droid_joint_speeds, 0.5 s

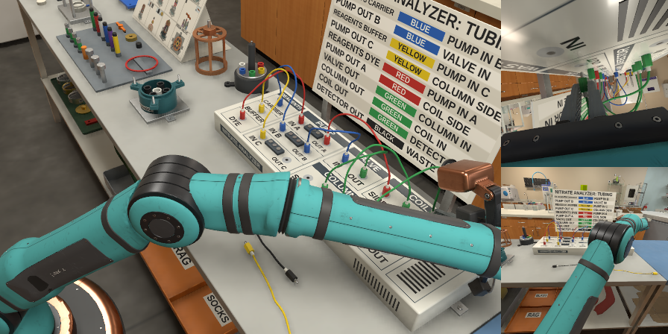R joints 49 45 52 56 113 -112, 777 -575 101, 29 84 -46, -95 33 0, 12. Camera 105 -848 769, 48 59 -65, 78 -63 0

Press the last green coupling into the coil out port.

[0.00, -0.01, 0.06, -0.02, -0.03, -0.05, 1.00]
